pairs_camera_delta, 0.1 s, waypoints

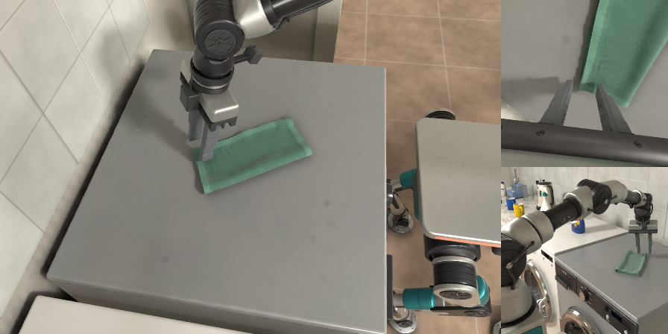R -98 -44 804, -19 58 79, 47 76 -44, 42. Camera 1516, -6 -57 -82

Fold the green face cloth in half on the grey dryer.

position x=-11 y=-22 z=+4 rotation rx=+0.3 ry=+0.6 rz=-0.8
